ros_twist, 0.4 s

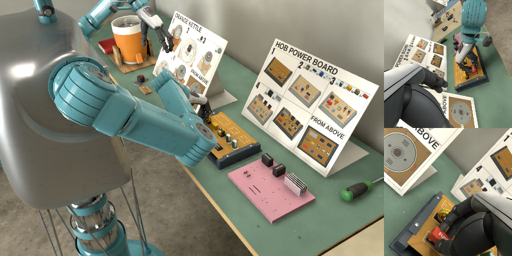R 434 43 64, 1 1 -100, 100 0 1, 11, tips 15 35 124, 24 62 125, 6 61 125. L 413 285 263, 0 0 -100, -42 91 0, 96, tips 15 12 123, 21 -106 124, 4 -106 125. Base. Camera -37 -891 808, 35 72 -60, 87 -48 -8

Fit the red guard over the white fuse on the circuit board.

right_twist: {linear: {x: 0.000, y: -0.001, z: -0.013}, angular: {x: 0.04, y: -0.05, z: 0.07}}
right_gripper: {position: 0.000}
right_thumb: {thumb_x: 0.000, thumb_y: 0.000, thumb_z: 0.000}
right_index: {index_x: 0.000, index_y: 0.000, index_z: 0.000}
right_middle: {middle_x: 0.000, middle_y: 0.000, middle_z: 0.000}
left_twist: {linear: {x: 0.000, y: 0.000, z: 0.000}, angular: {x: 0.00, y: 0.00, z: 0.00}}
left_gripper: {position: 0.096}
left_thumb: {thumb_x: 0.000, thumb_y: 0.000, thumb_z: 0.000}
left_index: {index_x: 0.000, index_y: 0.000, index_z: 0.000}
left_middle: {middle_x: 0.000, middle_y: 0.000, middle_z: 0.000}
cmd_vel: {linear: {x: 0.000, y: 0.000}, angular: {z: 0.000}}
